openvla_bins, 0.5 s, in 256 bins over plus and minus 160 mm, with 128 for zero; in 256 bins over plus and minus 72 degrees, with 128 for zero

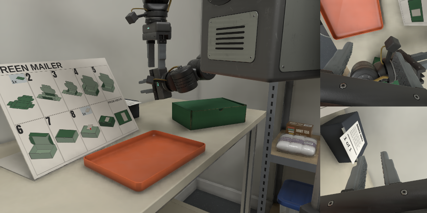R -65 -77 980, -69 6 72, -19 -98 -10, 26. L -12 -131 782, 1 97 24, -41 -21 89, 70. Base. Camera 308, -1 -97 -23

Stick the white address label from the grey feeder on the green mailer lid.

122 159 141 129 129 130 60 128 128 128 128 128 128 163 128 128 128
